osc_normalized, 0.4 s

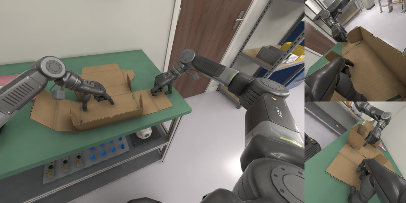R 510 -364 -2, 2 7 -100, 19 98 8, 28, tips 16 17 107, 16 76 107, 6 44 74, -10 40 66, -21 39 59. L 564 -70 13, 0 0 -100, 13 99 0, 70, tips 15 11 123, 15 -103 124, 7 -44 74, -10 -40 66, -21 -39 59. Base. Head -32 38. Camera 147 -48 443, 56 -41 -72, -52 -85 9

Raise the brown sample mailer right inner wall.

[0.002, 0.008, 0.098, 0.065, -0.011, 0.000, 0.47, 0.000, 0.008, 0.000, 0.000, 0.000, 0.000, 0.000, 0.000, 0.000, 0.000, 0.000, 0.000, 0.000, 0.000, 0.000, 0.000, 0.000, 0.000, 0.000, 0.000, 0.000, -0.14, 0.000, 0.000, 0.000, 0.000, 0.000, 0.000, 0.000, 0.000, 0.000, 0.000, 0.000, 0.000, 0.000, 0.000, 0.000, 0.000, 0.000, 0.000, 0.000, 0.000]
